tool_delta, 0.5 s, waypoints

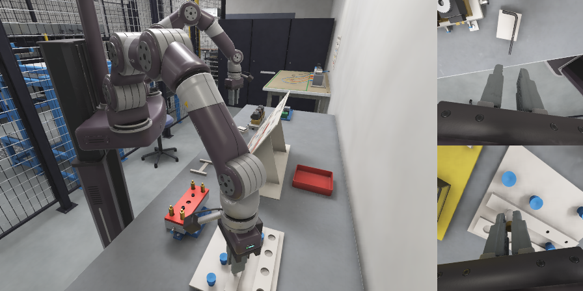R 39 440 302, 0 100 0, -36 0 93, 11. L 80 341 1146, 0 100 0, -68 0 -73, 24. Base. Camera 1353, 0 47 89, 100 0 0

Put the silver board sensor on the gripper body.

R505513419500500500497 L500500500 B500500500
